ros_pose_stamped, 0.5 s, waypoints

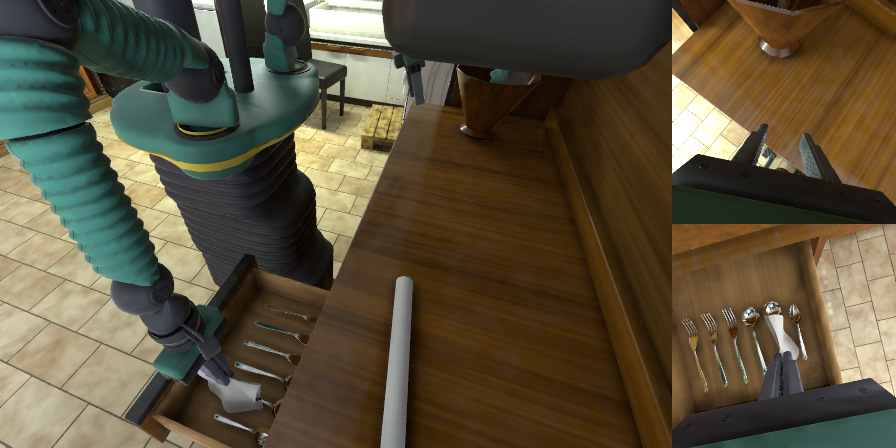R 252 -548 142, 21 0 -98, -1 -100 0, 2. L 439 269 386, 31 13 -94, 40 -92 0, 50. Camera 513 -698 751, -23 69 -69, 94 33 2
right_pose: {position: {x: 0.2520, y: -0.5483, z: 0.1418}, orientation: {x: -0.994, y: 0.004, z: -0.105, w: 0.001}}
right_gripper: {position: 0.0022}
left_pose: {position: {x: 0.4391, y: 0.2687, z: 0.3856}, orientation: {x: -0.964, y: -0.203, z: -0.169, w: 0.034}}
left_gripper: {position: 0.0503}

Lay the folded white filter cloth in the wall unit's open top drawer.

right_pose: {position: {x: 0.2523, y: -0.4738, z: 0.0793}, orientation: {x: -0.994, y: 0.004, z: -0.105, w: 0.001}}
right_gripper: {position: 0.0000}
left_pose: {position: {x: 0.4392, y: 0.2686, z: 0.3856}, orientation: {x: -0.964, y: -0.203, z: -0.169, w: 0.034}}
